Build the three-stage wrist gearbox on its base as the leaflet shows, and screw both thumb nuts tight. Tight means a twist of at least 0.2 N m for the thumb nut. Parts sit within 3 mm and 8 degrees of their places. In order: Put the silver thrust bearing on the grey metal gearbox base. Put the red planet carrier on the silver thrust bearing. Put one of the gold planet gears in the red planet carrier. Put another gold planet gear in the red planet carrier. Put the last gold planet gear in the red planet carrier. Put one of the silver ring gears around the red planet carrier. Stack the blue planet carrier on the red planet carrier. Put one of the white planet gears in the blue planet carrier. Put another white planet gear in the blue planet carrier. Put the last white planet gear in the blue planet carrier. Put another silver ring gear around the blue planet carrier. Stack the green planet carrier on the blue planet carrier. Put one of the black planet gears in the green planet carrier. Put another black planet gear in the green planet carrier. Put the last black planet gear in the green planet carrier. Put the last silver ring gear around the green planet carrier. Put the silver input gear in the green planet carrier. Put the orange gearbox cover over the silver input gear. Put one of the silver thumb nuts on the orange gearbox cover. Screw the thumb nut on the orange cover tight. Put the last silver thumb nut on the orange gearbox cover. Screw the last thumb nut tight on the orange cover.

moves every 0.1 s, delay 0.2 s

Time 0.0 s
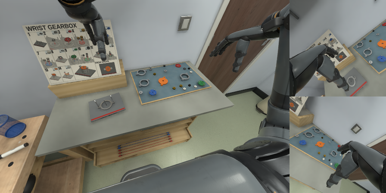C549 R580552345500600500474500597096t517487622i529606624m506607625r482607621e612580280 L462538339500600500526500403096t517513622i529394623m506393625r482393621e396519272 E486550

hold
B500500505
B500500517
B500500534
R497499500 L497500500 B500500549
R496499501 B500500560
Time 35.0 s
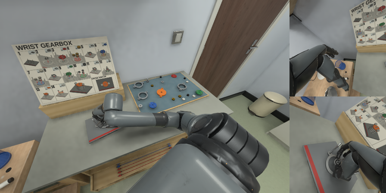C544 R442623325499600502410498544010t517527608i525562610m506545564r486543557e550606316 L390539277500600500589500454096t517513622i529394623m506393625r482393621e386522187 E462545

R500507501
R500506501
R500505501
R500503501
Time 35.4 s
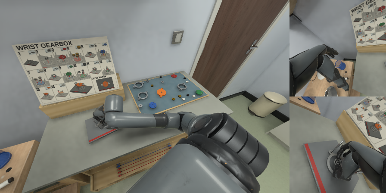C544 R442625325499600502410498544010t517527608i525562610m506545564r486543557e550607315 L390539277500600500589500454096t517513622i529394623m506393625r482393621e386522187 E462545

hold
hold
Rt502509496i499490494
Rt500502499i500498499
Rt500499500i500501500
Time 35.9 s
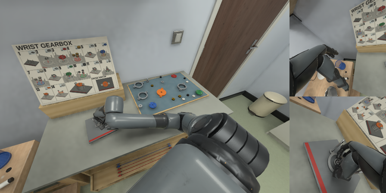C544 R442627325499600502410498544010t517527608i525562610m506545564r486543557e551607315 L390539277500600500589500454096t517513622i529394623m506393625r482393621e386522187 E462545

Rt500498500i500502500
Rt500497501i500503500
Rt500496501i501503500
Rt500493501i501508500m500499503r500499503
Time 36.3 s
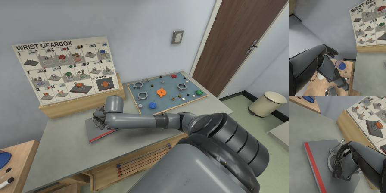C544 R442627325499600502410498544011t518527608i525563610m506545564r486543557e551607315 L390540277500600500589500454096t517513622i529394623m506393625r482393621e386522186 E462545

Rt500493500i501508499m500500506r500499505
Rt500493499i501506499m500500506r500499505
Rm500500506r500499505
R500497499t499497500i500501500m500499506r500498506
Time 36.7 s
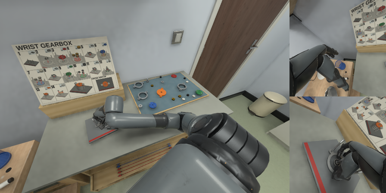C544 R442626326499600502410498544018t518522608i526570609m506545568r487542560e550607315 L390539277500600500589500454096t517513622i529394623m506393625r482393621e386522187 E462545

R501487499t500501500i500498499
R500473500t500507499i499493498m500499500r500500501
R500462500t501513497i499488495m500500497r500500497
R500457501500501500500t500502500i500500501m500500501r500500501
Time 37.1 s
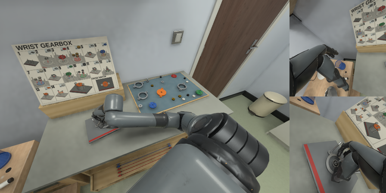C544 R442622325499600502410498544021t517520607i526571608m506544574r487540566e550607315 L390540277500600500589500454096t517513622i529394623m506393625r482393621e386522186 E462545

R502461502500503500500t500498501r500500502
R506469508500504500500
R514477518500506500500
R522485528500508499500
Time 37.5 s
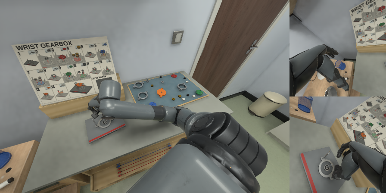C544 R443605326498600502411497546015t518524607i526568608m506544575r487540567e544603320 L390540277500600500589500454096t517513622i529394623m506393625r482393621e386522187 E462545

R528493535500508499500
R530499539500508500500
R531503540500509500500
R531504540500509500500
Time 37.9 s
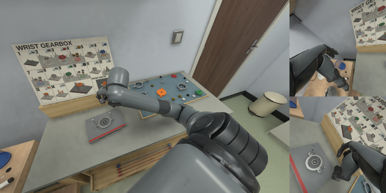C544 R452600339499600502417498556017t517523607i526569609m506544575r487540567e548601322 L390539277500600500589500454096t517513622i529394623m506393625r482393621e386522186 E462545

R531504539500509500500
R531504539500510499500
R531505539500510499500
R531504540501510500500
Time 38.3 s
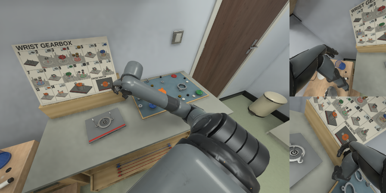C544 R466601357499600502426498567017t517523607i526569609m506544575r487540567e559600320 L390539277500600500589500454096t517513622i529394623m506393625r482393621e386522186 E462545

R531504539501510500500
R532505538501510500500
R533505538501510500500
R534504537500510499500
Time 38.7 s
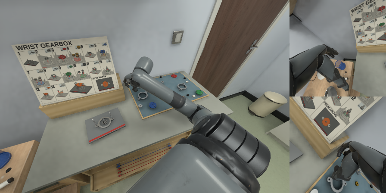C544 R479603375499600502437498577017t517523607i526569609m506544575r487540567e565599318 L390539277500600500589500454096t517513622i529394623m506393625r482393621e386522186 E462545

R534504536500510499500
R534505536500510500500e509493501
R535505535501510500500
R537504534501510499500
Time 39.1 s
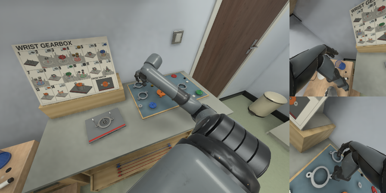C544 R494605391500600502449498586017t517523607i526569609m506544575r487540567e569597317 L390539277500600500589500454096t517513622i529394623m506393625r482393621e386522186 E462545

R537504534501511500500
R537504533501511500500
R538504532500510500500
R538504531500510500500
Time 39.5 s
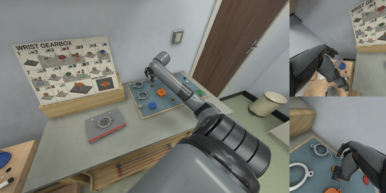C544 R510607407500600502463498593017t517523607i526569609m506544575r487540567e572594318 L390539277500600500589500454096t517513622i529394623m506393625r482393621e386522186 E462545

R539505531501510499500
R540505530501510499500
R541504529501510500500
R541505528501509500500
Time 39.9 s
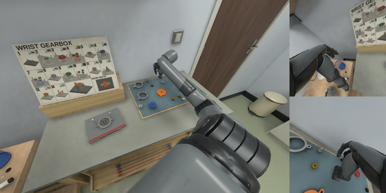C544 R527609421500600502478498597017t517523607i526569609m506544575r487540567e573591320 L390539277500600500589500454096t517513622i529394623m506393625r482393621e386522186 E462545

R541505528500509499500
R541505528500509499500
R540506528501509500500
R539508527501509500500
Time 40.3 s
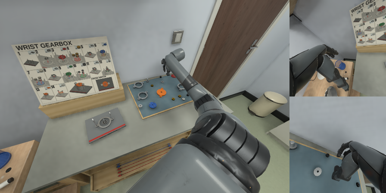C544 R546611434501600502492498600017t517523607i526569609m506544575r487540567e572587324 L390539277500600500589500454096t517513622i529394623m506393625r482393621e386522186 E462545

R536510525501508499500
R529513521501508499500
R519515513501508499500
R509514507501506499500
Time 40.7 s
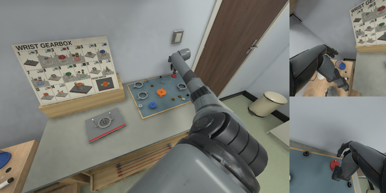C544 R562615445501600502505498600017t517523607i526569609m506544575r487540567e567580330 L390539277500600500589500454096t517513622i529394623m506393625r482393621e386522186 E462545

hold
R500501500501501500500
hold
R499500500500500500500
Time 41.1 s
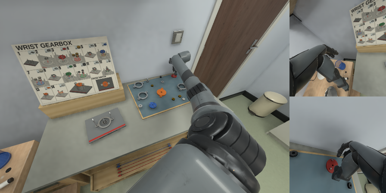C545 R566619448501600502512498599017t517523607i526569609m506544575r487540567e562578333 L390539277500600500589500454096t517513622i529394623m506393625r482393621e386522186 E462545

hold
hold
R500500500
Rt500498500i500502500
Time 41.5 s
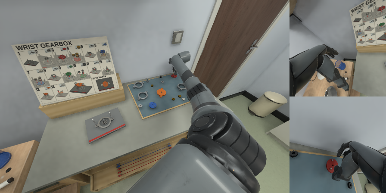C544 R566619448501600502512497599017t517523607i526569609m506544575r487540567e563579333 L390539277500600500589500454096t517513622i529394623m506393625r482393621e386522186 E462545

R500501499500504500500t500493500i501508500
R500503499500510500500t500491502i501509502
R500505499500513500500
R500505499500514500500
R501505498500515500500i500501500
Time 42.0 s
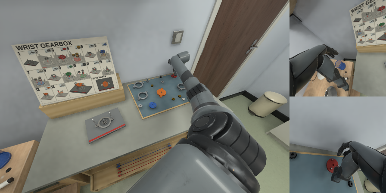C544 R566620448501600502519498598026t517517608i527576609m506544575r487540567e562579333 L390539277500600500589500454096t517513622i529394623m506393625r482393621e386522187 E462545

R500506499500515500500
R500508499500514500500
R500508500500513500500
R500510500500509499500
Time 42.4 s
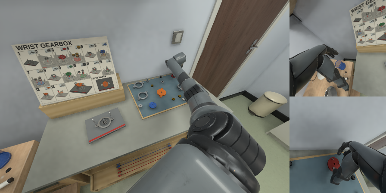C544 R566622447501600502541498591031t517514609i527579610m506544575r487540567e559580333 L390539277500600500589500454096t517513622i529394623m506393625r482393621e386522187 E462545

R500512500
R500509499500500500500
hold
R500502500
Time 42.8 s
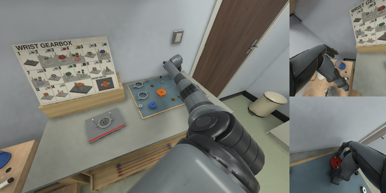C544 R567627447502600502552497585031t517514609i527579610m506544575r487540567e555581334 L390539277500600500589500454096t517513622i529394623m506393625r482393621e386522186 E462545

hold
hold
Rt500501499i500499498
Rt500505499i500495499
hold
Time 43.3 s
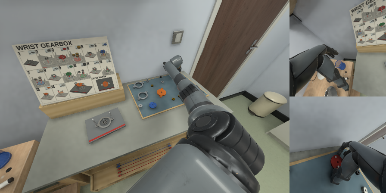C544 R566627447501600502552498585030t517514609i527579610m506544575r487540567e555581335 L390539277500600500589500454096t517513622i529394623m506393625r482393621e386522187 E462545

Rt500503500i500495500
Rt500504500i500497499m500500499r500500499
Rm500500498r500500498
Rt501505499i500496498m500500497r500500497
Rm500500497
hold
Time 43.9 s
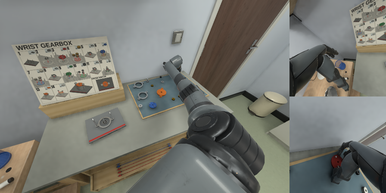C544 R566627447502600502552498585027t517516608i527576609m506544573r487541565e555581334 L390539277500600500589500454096t517513622i529394623m506393625r482393621e386522187 E462545

R501500500
R500494500t501505499i500494499m500500499r500500498
R499486499500499500500
R492480495500496500500t500507499i499493499m500500498
R482479488500494500500e518508490
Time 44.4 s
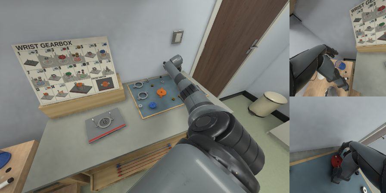C545 R566626447502600502552498586027t517516608i527576609m506544571r487541563e555581334 L390539277500600500589500454096t517513622i529394623m506393625r482393621e386522186 E462545

R471482480500493500500t501508498i500492497m500500498r500501499
R463486474499493500500t501509498i499491497r500501498
R459490471499492500500
R457493471499492501500t502510498i499489496m500500499
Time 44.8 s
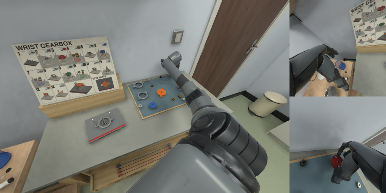C544 R557618441502600502544497590027t516517608i527576609m506544569r487541562e562584330 L390539277500600500589500454096t517513622i529394623m506393625r482393621e386522187 E462545

R457494471499492501500
R457494471499492500500t502512498i499488496m500500498r500500499
R457494471499491500500e501509492
R458494471499491500500t502513497i499487495r500500498
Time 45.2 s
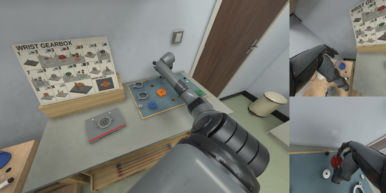C544 R538615428502600502532497595027t516517608i527576609m506544568r487541560e565592324 L390540277500600500589500454096t517513622i529394623m506393625r482393621e386522186 E462545

R458494470499491501500
R459495469499491501500t503514497i499486495m500501499r500501499
R459495467499490500500
R460494466499490500500t503516496i499485494m500501498r500501499
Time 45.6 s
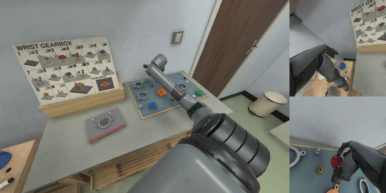C544 R520612414502600502520498598026t516517608i527576609m506544567r487541559e565596320 L390540277500600500589500454096t517513622i529394623m506393625r482393621e386522186 E462545

R461494466499491500500e495505498
R462495466499491500500t503517495i499483493
R463494465499490500500
R463494464499490500500
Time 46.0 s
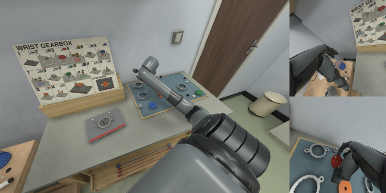C544 R503610399502600502505498600027t516517608i527576609m506545565r486543558e563600318 L390540277500600500589500454096t517513622i529394623m506393625r482393621e386522187 E462545

R464494463499491500500
R465494463499491500500
R466495462499490500500
R467495462499491500500e488503501
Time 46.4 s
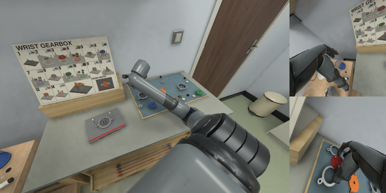C544 R487608383502600502491499600027t516517608i527576609m506545565r486543558e559603317 L390539277500600500589500454096t517513622i529394623m506393625r482393621e386522187 E462545

R468494461499491501500
R468494461499491500500
R468495460499491500500
R468495460500491500500
